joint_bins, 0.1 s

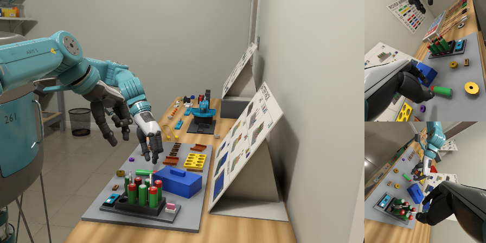R joints 105 54 -85 133 71 -65 13, 447 -137 196, 32 -18 -93, 44 90 -2, 15, tips 15 26 124, 16 67 125, 6 43 74. L joints 80 42 -85 114 54 -48 29, 492 58 64, 10 -9 -99, -63 76 -14, 11, tips 15 -28 124, 16 -64 125, 6 -43 74. Torso joints 282. Camera 611 -827 442, -3 96 -28, 100 4 2

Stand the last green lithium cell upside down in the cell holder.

128 121 127 126 127 129 119 40 128 128 128 128 128 128 128 128 128 131 128 125 126 136 133 109 34 128 128 128 128 128 128 128 128 128 128
